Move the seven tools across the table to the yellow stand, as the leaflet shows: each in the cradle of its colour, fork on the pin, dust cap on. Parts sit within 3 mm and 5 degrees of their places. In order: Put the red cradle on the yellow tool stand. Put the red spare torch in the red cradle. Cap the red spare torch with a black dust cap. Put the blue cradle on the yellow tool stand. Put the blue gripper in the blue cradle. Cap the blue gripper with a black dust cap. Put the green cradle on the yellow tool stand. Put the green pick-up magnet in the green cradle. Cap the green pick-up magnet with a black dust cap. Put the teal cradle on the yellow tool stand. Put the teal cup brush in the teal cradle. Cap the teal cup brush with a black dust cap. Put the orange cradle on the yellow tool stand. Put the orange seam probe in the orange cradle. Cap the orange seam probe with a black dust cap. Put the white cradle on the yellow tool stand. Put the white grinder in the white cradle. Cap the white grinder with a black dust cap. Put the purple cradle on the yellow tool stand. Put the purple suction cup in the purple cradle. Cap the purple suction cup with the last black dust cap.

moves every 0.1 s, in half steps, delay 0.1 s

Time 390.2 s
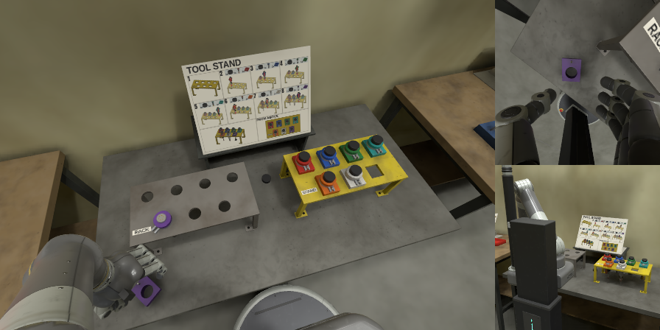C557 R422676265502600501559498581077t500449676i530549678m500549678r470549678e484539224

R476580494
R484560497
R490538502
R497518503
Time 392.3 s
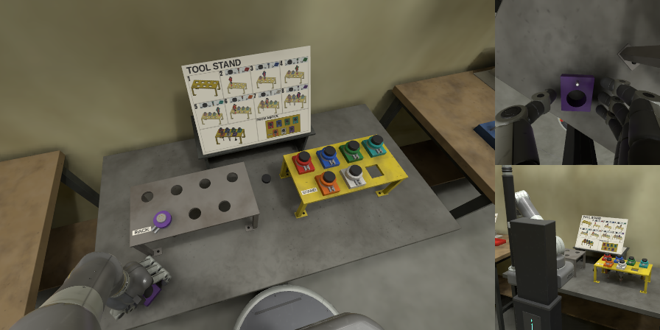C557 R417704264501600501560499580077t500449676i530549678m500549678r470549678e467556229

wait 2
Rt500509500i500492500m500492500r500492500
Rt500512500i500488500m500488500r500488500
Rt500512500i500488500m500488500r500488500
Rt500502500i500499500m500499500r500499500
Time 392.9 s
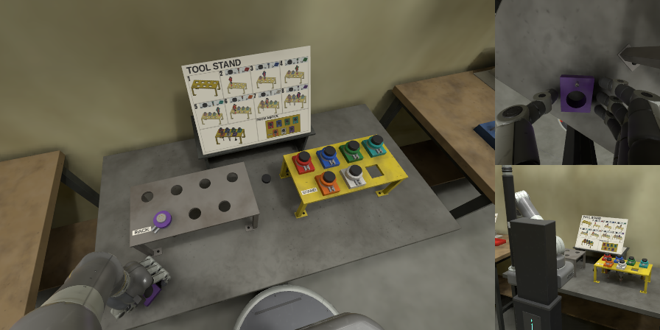C557 R417704265500600501560499580066t500454676i530543678m500543678r470543678e467556229

Rt500505500i500498500m500498500r500498500
Rt500510498i500496499m500495499r500495499
Rt500517497i500491499m500491499r500491499
hold
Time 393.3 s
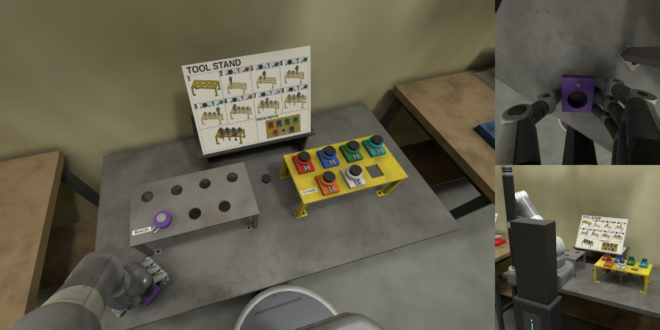C557 R417704265500600501560499580054t500461676i530538678m500538678r470538678e467556229

Rt500515497i500491499m500491499r500491499
hold
Rr500491498
Rt500515496
hold
R500494500
R500486500
R500470500
R498452499
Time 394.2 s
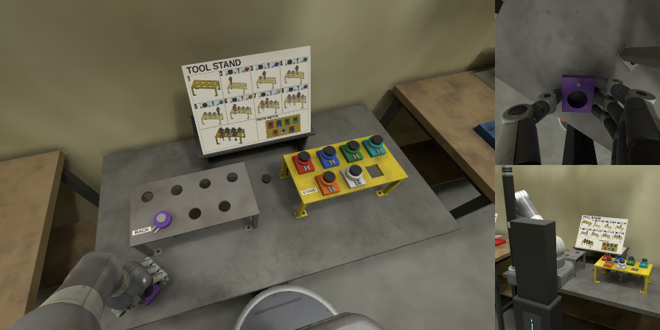C557 R417702265500600501560499580053t500461676i530537678m500537678r470537678e468556229

R503444499
R510446502
R525440508500494500500
R540426517500484500500
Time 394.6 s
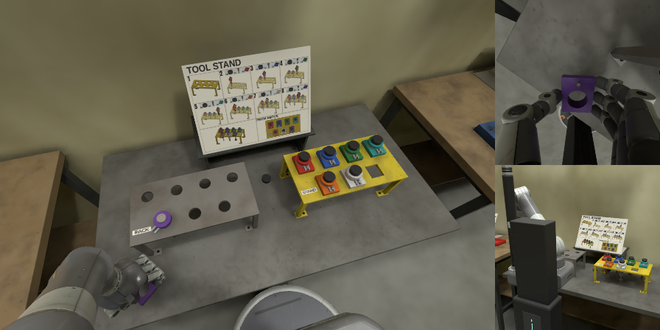C557 R418691265500600501560499580053t500461675i530537678m500537678r470537678e473549227

R557422525500476500500
R567430531498470499500
R575438534499466497500
R580440537501464498500
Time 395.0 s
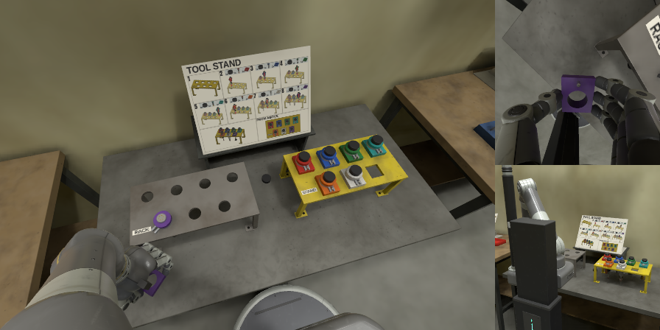C557 R429675270499600501545500589053t500461675i530537678m500537678r470537678e488536229

R583440536501464498500
R581442535499464497500
R580448537499464497500
R582454537500464500500
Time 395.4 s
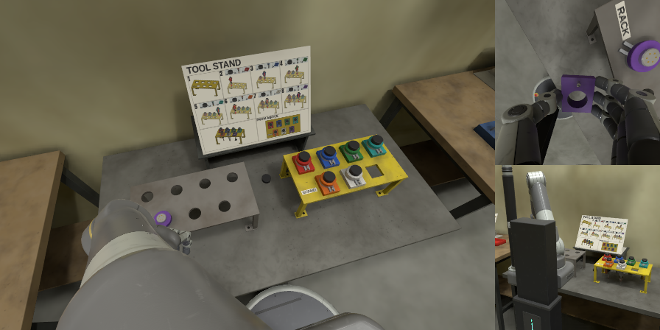C557 R447662278499600501518499598053t500461675i530537678m500537678r470537678e506527232

R587460540500464500500
R591466541499466497500
R592474544499466497500
R595484543501464498500
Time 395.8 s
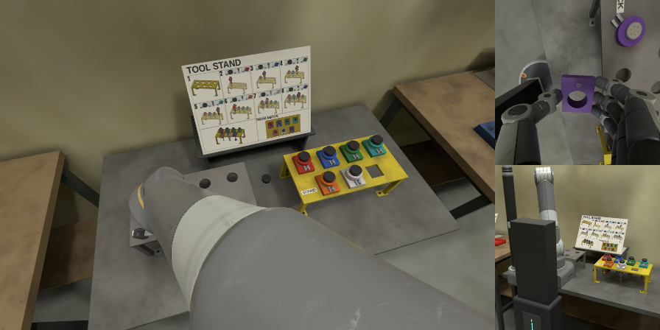C557 R467652286498600501491499600053t500461675i530537678m500537678r470537678e522521232

R597492542501464498500
R597494544501466498500
R593496547501466498500
R592500544501464498500
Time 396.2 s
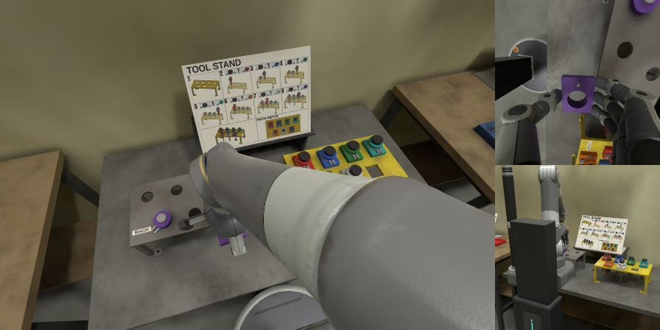C557 R488650296498600500464499593053t500461675i530537678m500537678r470537678e532519231

R595500543501464498500
R597500544501466498500
R596500546501466498500
R593500547501464498500
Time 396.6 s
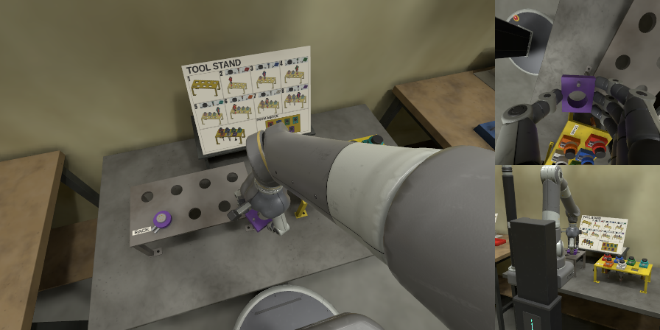C557 R509650306498600500440498580053t500461675i530537678m500537678r470537678e536519233

R592498544500464500500
R593498542500466500500e491504527
R595498543503464499500
R595502543503464499500
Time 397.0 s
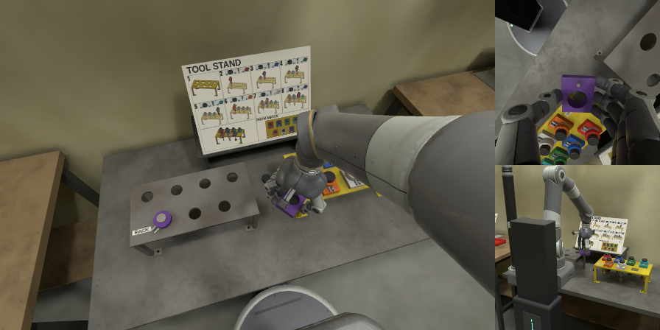C557 R528650315497600499422498563053t500461675i530537678m500537678r470537678e535520238

R598502545501466498500
R600500545501464498500
R598498545503464499500
R596498541503466499500
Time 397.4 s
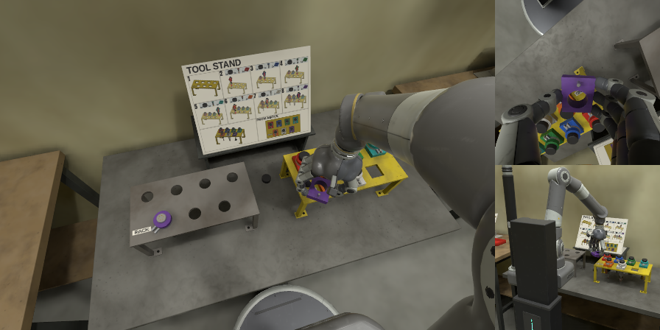C557 R553650326497600499407498536053t500462675i530537678m500537678r470537678e535523249

R594500540501464498500
R592500540500464500500
R593500542502466501500e524526556
R595500543503466499500
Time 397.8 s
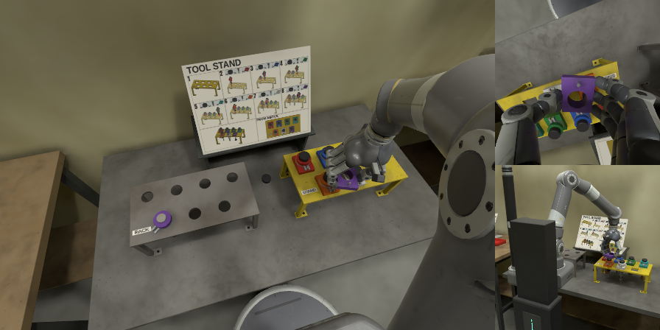C557 R571650334497600499401497512053t500462675i530537678m500537678r470537678e539527261

R595500543503464499500
R596500541503464499500
R594506540503472499500
R589518541
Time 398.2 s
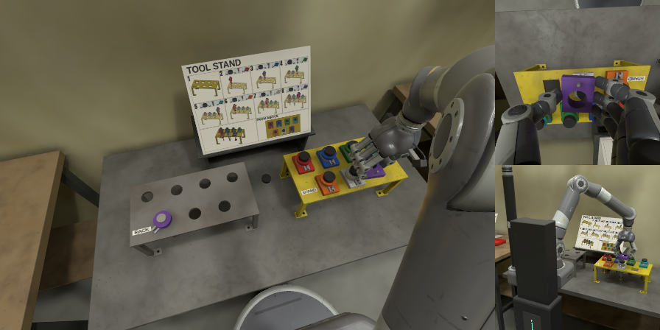C557 R595650345497600499402497481053t500462675i530537678m500537678r470537678e548534273

R569538532501496498500e552538540
R532562516e546528524
R507564503503500499500
R498550499
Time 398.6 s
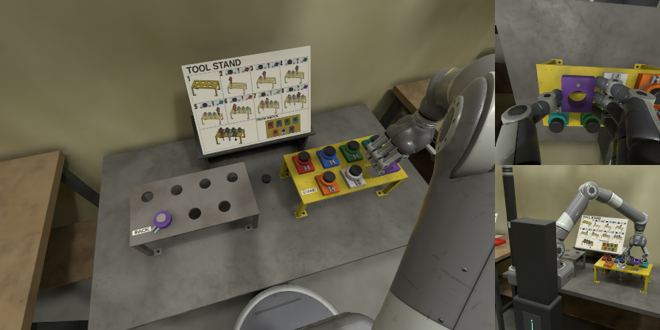C557 R610659351497600498403497475053t500462675i530537678m500537678r470537678e559543283

R498532499
R500512500
hold
hold
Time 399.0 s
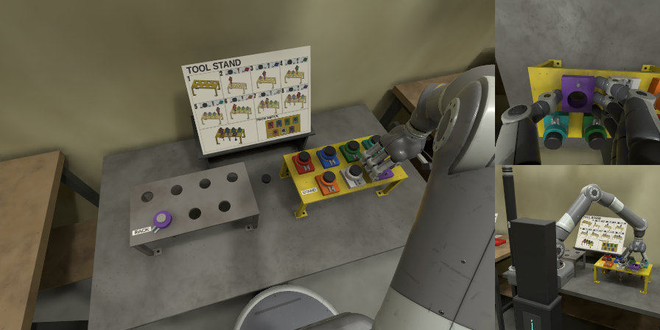C557 R610666352497600499403497475053t500462675i530537678m500537678r470537678e561545285

hold
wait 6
R500500500
R499502502
R499504502498502499500
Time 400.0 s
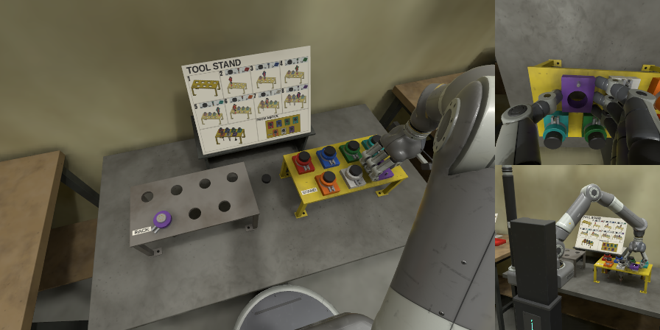C557 R610666352497600499403497475053t500462675i530537678m500537678r470537678e561545285

R501506503
R501506503
hold
R500500500
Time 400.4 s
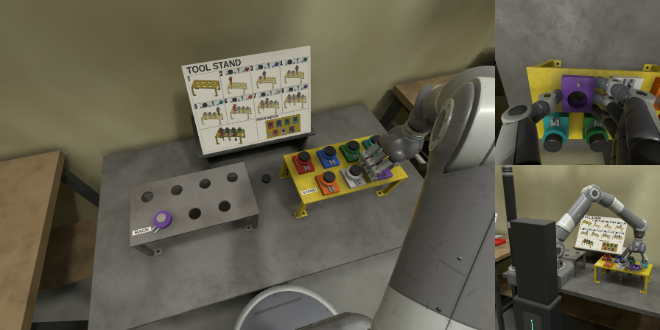C557 R610668352498600498403497476053t500462675i530537678m500537678r470537678e561546286

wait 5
R498500499
hold
R498502499
R500504500
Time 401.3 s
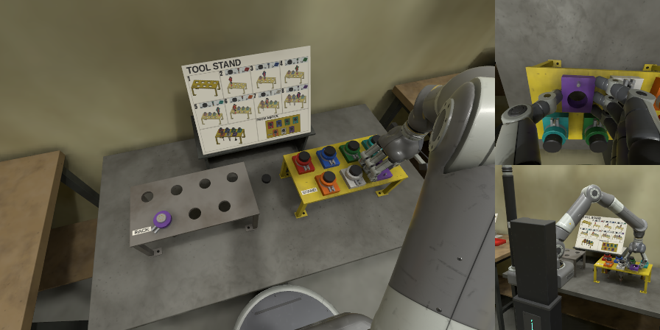C557 R610668352498600498403498476053t500462675i530537678m500537678r470537678e561546286

R500504500
R500502500
R500502500
R500504500
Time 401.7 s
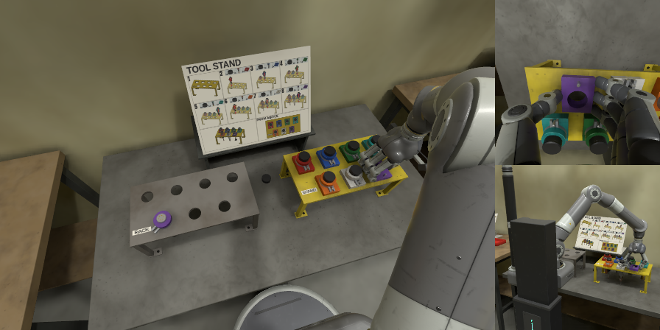C557 R610669352498600498403497476053t500462675i530537678m500537678r470537678e561547286

R499504502
R500504500
R500502500t500514497i500491498m500491498
R500502500
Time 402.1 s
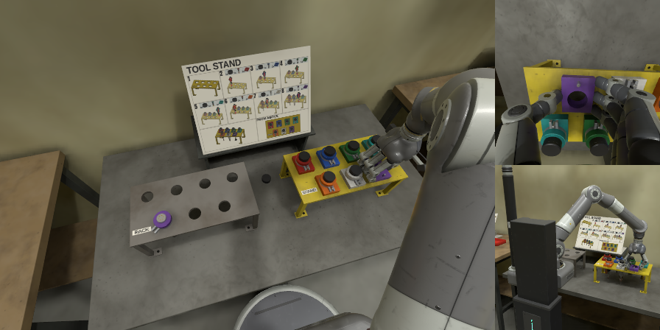C557 R610670352498600498403497476053t500462675i530537678m500537678r470537678e561547287

hold
hold
hold
Rt500507499i500496499m500496499r500496500
R501496498t500501500i500500501m500500501r500500501
